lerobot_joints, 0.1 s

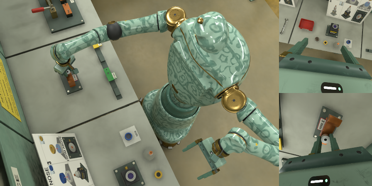R joints 80 27 -46 47 98 -128 115, 636 -342 103, 0 0 -100, 86 50 0, 27. L joints 68 103 -26 139 120 -90 -114, 383 371 327, 65 -2 -76, -8 -100 -4, 110. Torso joints 311. Base. Camera 727 308 1376, -27 -27 -93, -86 50 11
{"right_j1.pos": 79.6, "right_j2.pos": 26.8, "right_j3.pos": -45.6, "right_j4.pos": 46.8, "right_j5.pos": 98.4, "right_j6.pos": -128.4, "right_j7.pos": 114.9, "right_grip.pos": 24, "left_j1.pos": 67.7, "left_j2.pos": 102.7, "left_j3.pos": -26.2, "left_j4.pos": 139.3, "left_j5.pos": 120.4, "left_j6.pos": -90.4, "left_j7.pos": -114.5, "left_grip.pos": 100, "t1.pos": 311.0, "forward.pos": 0.0, "left.pos": 0.0, "turn_left.pos": 0.0}

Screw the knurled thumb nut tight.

{"right_j1.pos": 79.7, "right_j2.pos": 27.1, "right_j3.pos": -46.1, "right_j4.pos": 46.8, "right_j5.pos": 98.9, "right_j6.pos": -127.7, "right_j7.pos": 131.1, "right_grip.pos": 38, "left_j1.pos": 67.7, "left_j2.pos": 102.7, "left_j3.pos": -26.2, "left_j4.pos": 139.3, "left_j5.pos": 120.4, "left_j6.pos": -90.4, "left_j7.pos": -114.5, "left_grip.pos": 100, "t1.pos": 311.0, "forward.pos": 0.0, "left.pos": 0.1, "turn_left.pos": 0.0}
